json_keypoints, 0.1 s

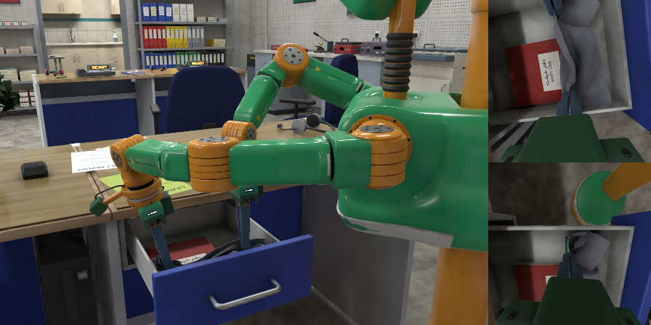R 323 -1 60, -3 -2 -100, -64 77 0, 3. L 440 118 59, -14 -18 -97, -66 75 -4, 3. Camera 67 771 476, 30 -91 -29, -95 -31 -1
{"right": {"points": [326.3, 2.0, 180.2, 330.0, -9.5, 60.3, 315.5, 8.0, 60.3]}, "left": {"points": [456.6, 139.5, 175.5, 432.3, 127.0, 58.1, 447.4, 109.9, 59.0]}}

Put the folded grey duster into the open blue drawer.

{"right": {"points": [345.0, -13.4, 169.0, 348.9, -23.9, 49.1, 336.1, -8.4, 49.1]}, "left": {"points": [464.3, 119.7, 165.9, 452.6, 110.0, 46.5, 465.7, 95.0, 48.1]}}
